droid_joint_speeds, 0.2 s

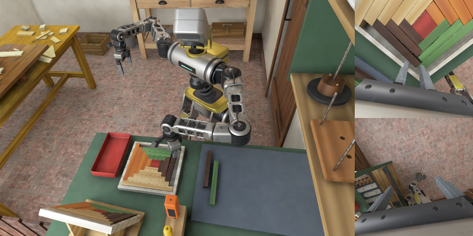R joints 90 120 -76 131 -81 101 -108, 198 -453 175, 0 0 -100, -87 -50 0, 110. L joints 83 47 -90 113 -97 87 42, 403 174 67, 0 0 -100, -40 -92 0, 28. Torso joints 427. Base. Camera 828 750 1049, -44 -53 -72, -71 70 -8

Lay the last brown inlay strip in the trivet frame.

[0.00, 0.00, 0.00, 0.00, 0.00, 0.00, 0.00, 0.00, -0.04, 0.43, 0.04, 0.23, -0.02, -0.02, 0.51, 0.75, 0.000, 0.000, 0.000, 0.00]
